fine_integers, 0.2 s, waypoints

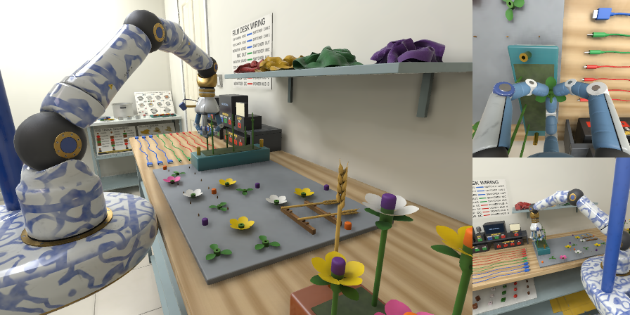R 476 382 115, -6 1 -100, 49 87 -2, 9, tips 0 -13 132, 11 6 132, -11 6 131. Base. Camera 177 -592 323, 38 88 -28, 92 -40 -3
47585,38222,11547,-7861,-29822,104,917,0,-1302,13169,1083,573,13217,-1092,606,13097,0,0,0

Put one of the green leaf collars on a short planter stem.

47589,38233,11534,-7861,-29824,100,1079,0,-1402,13169,1185,627,13222,-1195,658,13101,12,-18,0
